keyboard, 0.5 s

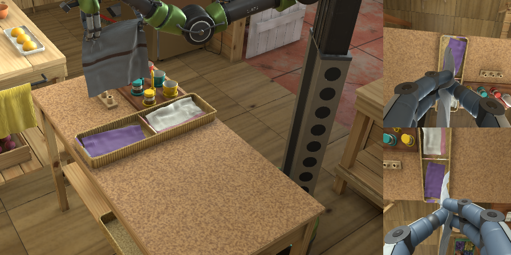R -140 647 1391, -4 100 -3, 67 0 -74, 0, tips 0 -3 142, 12 3 144, -12 4 145. L -292 648 1284, -4 100 5, -57 -6 82, 0, tips 0 4 146, 12 -2 147, -12 -5 148. Base. Camera 1183, 2 61 79, 100 -3 0

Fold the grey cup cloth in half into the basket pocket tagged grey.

R> f50 L> f49
